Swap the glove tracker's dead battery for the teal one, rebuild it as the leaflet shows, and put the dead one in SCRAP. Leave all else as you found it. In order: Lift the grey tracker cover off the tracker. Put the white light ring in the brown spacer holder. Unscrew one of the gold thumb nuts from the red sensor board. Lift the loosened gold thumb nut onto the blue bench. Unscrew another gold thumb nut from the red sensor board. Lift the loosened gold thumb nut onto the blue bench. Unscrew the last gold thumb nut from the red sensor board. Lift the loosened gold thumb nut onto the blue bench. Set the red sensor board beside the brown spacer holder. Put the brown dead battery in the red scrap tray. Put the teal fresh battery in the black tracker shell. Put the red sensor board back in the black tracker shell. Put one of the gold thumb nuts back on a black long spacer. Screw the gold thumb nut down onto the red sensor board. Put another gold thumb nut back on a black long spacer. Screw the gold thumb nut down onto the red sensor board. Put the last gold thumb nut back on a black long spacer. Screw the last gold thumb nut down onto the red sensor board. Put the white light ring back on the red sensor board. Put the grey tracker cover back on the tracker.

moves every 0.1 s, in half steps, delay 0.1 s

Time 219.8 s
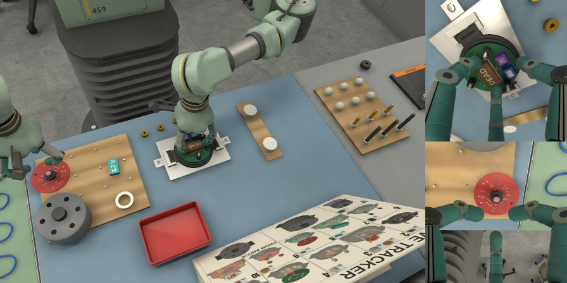C559 R416659328500600500401500511036t500474632i523513633m477513632e349589345 L502666351500600500461500592052t500539646i527484652m473484652e554607399

L500468502
L500464502
L502474502
L502486502
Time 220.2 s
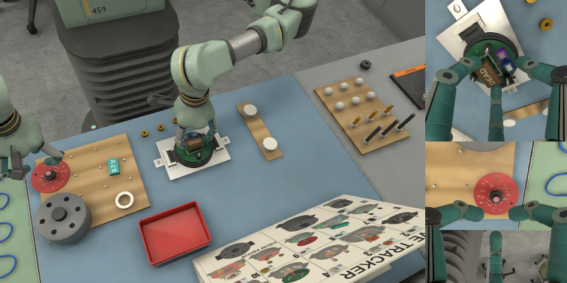C559 R416659328500600500401500512036t500474632i523513633m477513632e349589345 L501661351500600500461500592052t500539646i527484652m473484652e553603399

hold
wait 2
Rt500498502i502501502m498501502
Rt500486511i512507511m488507511
Rt500468516i530517516m470517516
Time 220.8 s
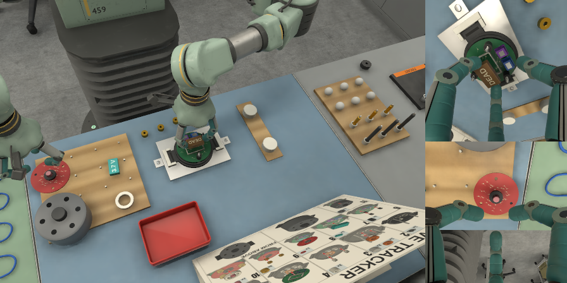C559 R416659328500600500401500512043t500471636i526515636m474514636e349589345 L502661351500600500461500592052t500539646i527484652m473484652e553603399

Rt500457512i540523512m460523512
Rt500462505i536521504m464521504
Rt500474498i522513498m478513498
Rt500486498m490506498
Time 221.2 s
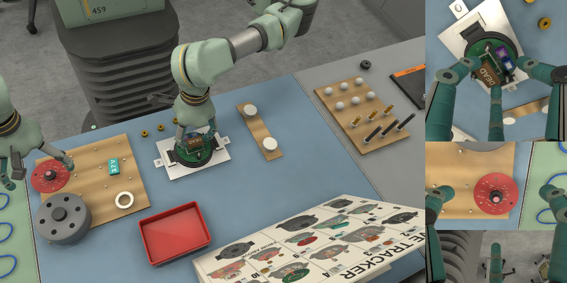C559 R416659328500600500401500512132t500427649i565537648m435537648e349589345 L502661351500600500461500592052t500539646i527484652m473484652e553603399

hold
hold
hold
Rt500512500i493496500m508496500 L504482504500498500500t500495500i484509494m515508494
R504498502t500513500i490494500m511494500 L511470509500494500500
